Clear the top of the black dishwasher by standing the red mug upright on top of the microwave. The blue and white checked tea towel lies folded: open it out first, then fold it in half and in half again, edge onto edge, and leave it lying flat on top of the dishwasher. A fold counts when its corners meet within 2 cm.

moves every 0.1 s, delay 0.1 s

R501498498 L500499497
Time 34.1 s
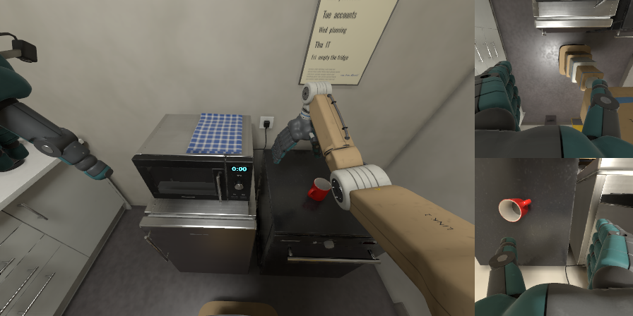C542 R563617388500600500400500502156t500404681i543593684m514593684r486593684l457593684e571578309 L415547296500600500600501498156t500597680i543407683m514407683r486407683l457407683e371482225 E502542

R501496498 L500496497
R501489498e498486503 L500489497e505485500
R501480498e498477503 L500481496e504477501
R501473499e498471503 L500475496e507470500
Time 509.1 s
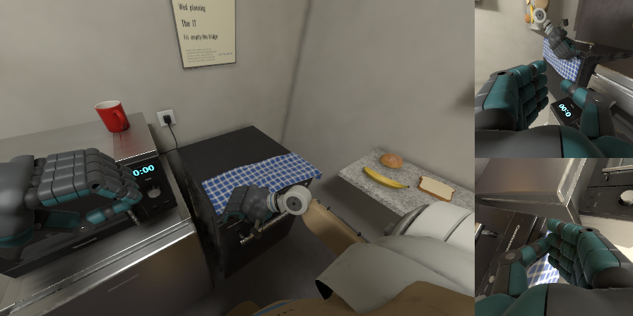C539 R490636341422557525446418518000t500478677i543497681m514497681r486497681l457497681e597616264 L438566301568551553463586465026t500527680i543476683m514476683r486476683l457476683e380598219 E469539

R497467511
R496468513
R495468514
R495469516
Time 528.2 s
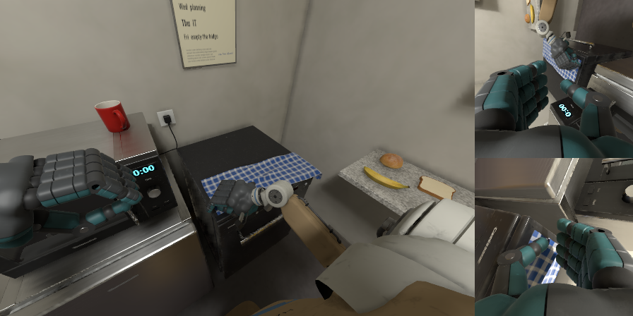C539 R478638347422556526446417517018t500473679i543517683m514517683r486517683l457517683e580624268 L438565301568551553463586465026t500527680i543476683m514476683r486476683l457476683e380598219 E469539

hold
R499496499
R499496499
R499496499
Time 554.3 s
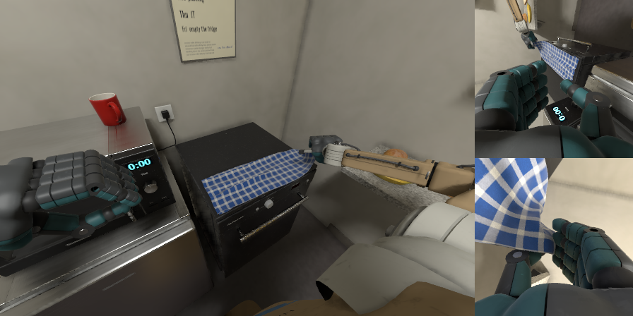C539 R600617418526547585490414550000t500486681i543508684m514508684r486508684l457507684e627560297 L438566300568551552463586465026t500527680i543476683m514476683r486476683l457476683e379598217 E469539

R481469503498492485500
R481471503498493485500
R482475503499494487500
R485479502500495490500
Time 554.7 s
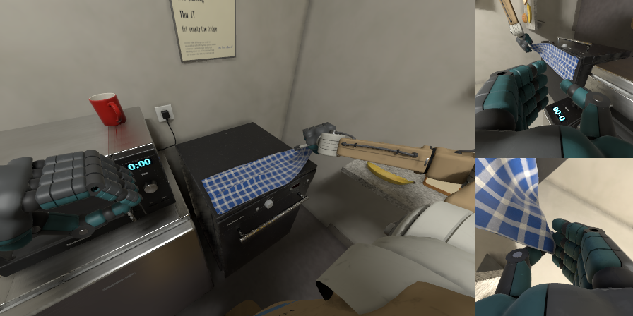C539 R592605421527543586465421550000t500486681i543507684m514508684r486508684l457507684e626554301 L438566300568551552463586465026t500527680i543476683m514476683r486476683l457476683e379598217 E469539

R492487500500497495500
hold
hold
hold
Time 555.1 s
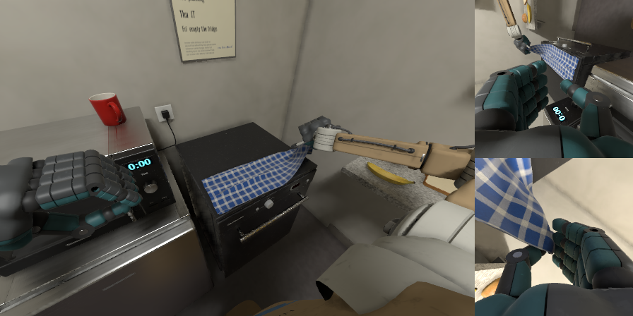C539 R588600422526541587456425549000t500486681i543507684m514507684r486507684l457507684e625554303 L438566300568551552463586465026t500527680i543476683m514476683r486476683l457476683e380598217 E469539

hold
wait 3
R493489499500497494500
R485481501499494488500
R479476501498492486500
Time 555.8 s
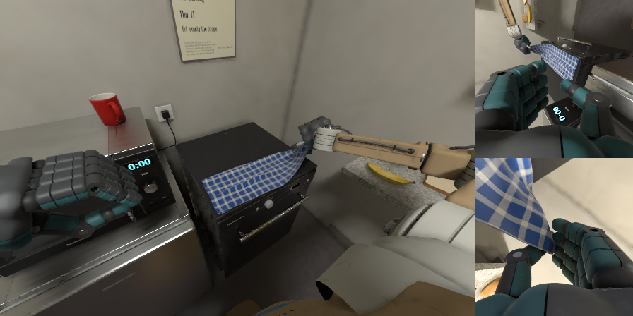C539 R587599422526540588453426548000t500486681i543507684m514507684r486507684l457507684e624554303 L438566300568551552463586465026t500527680i543476683m514476683r486476683l457476683e379598217 E469539

R477475500498491485500
R477476500498490484500
R477477499498491484500
R476477499499491484500
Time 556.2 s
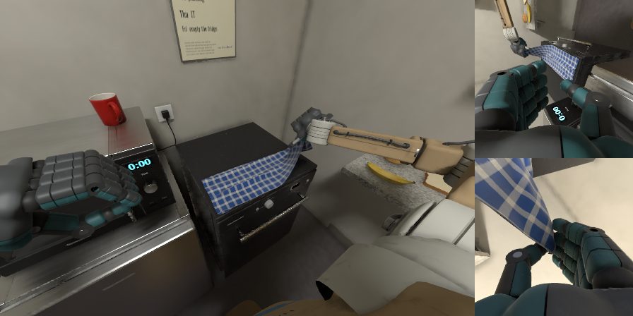C539 R578589423523537590431441542000t500486681i543507684m514507684r486507684l457507684e623555307 L438566300568551552463586465026t500527680i543476683m514476683r486476683l457476683e380598217 E469539

R475478498499491484500
R475479497498490484500
R474480497498490485500
R474481497499490485500
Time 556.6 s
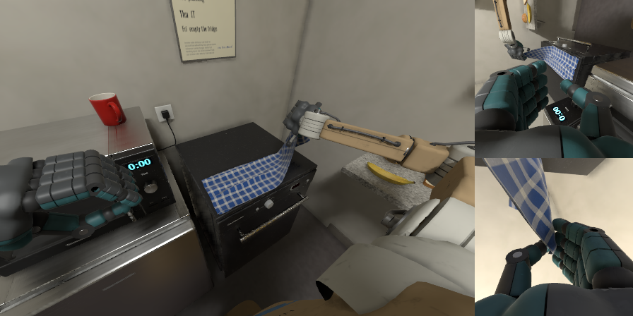C540 R567581422519535592414461533000t500486681i543507684m514507684r486507684l457507684e619559310 L438566300568551552463586465026t500527680i543476683m514476683r486476683l457476683e380598217 E469539

R472481497500490485500
R472480497500490484500
R471480496500490484500
R471482495501490485500
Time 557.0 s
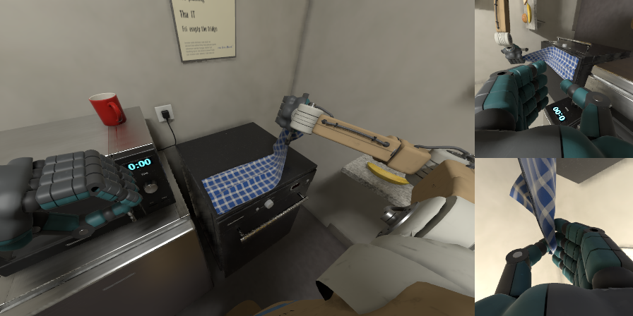C540 R555573422513532594404482520000t500487680i543507684m514507684r486507684l457507684e614565314 L438566300568551552463586465026t500527680i543476683m514476683r486476683l457476683e380598217 E469539

R471485493501490485500
R472488490500489485500
R474492487500489485500
R473497483499488487500
